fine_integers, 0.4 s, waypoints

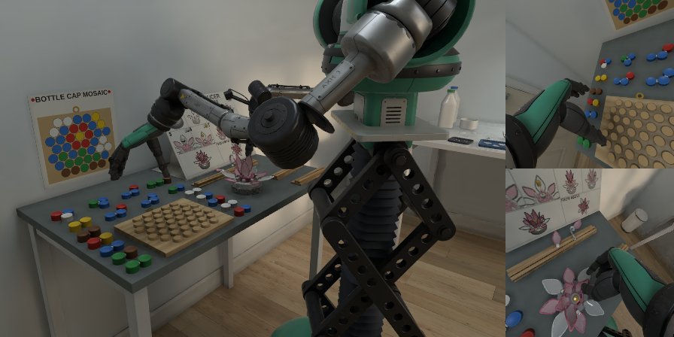R 290 -337 119, 21 17 -96, -22 -95 -22, 10, tips 15 29 124, 15 64 125, 7 44 74, -10 40 66, -21 39 60. L 549 14 166, 0 0 -100, -100 0 0, 96, tips 15 12 123, 21 -106 124, 4 -106 125, -13 -107 122, -28 -104 102. Base. Camera 279 882 476, 0 -95 -32, -100 0 1
29049,-33652,11871,-29077,3531,-2815,969,1482,2916,12417,1542,6414,12548,652,4356,7392,-1022,4018,6571,-2107,3933,5983,54943,1428,16584,22199,-22196,-39,9600,1511,1200,12309,2107,-10568,12423,401,-10623,12529,-1250,-10687,12155,-2812,-10440,10220,0,0,0

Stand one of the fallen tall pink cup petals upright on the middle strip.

30772,-36151,13174,-29330,392,-2287,1692,1486,2451,12418,1535,6943,12551,649,4351,7391,-1026,4016,6570,-2074,3937,5997,54932,1428,16591,22226,-22197,-18,9600,1511,1200,12309,2107,-10568,12422,401,-10623,12529,-1250,-10687,12155,-2812,-10440,10220,14,5,-2
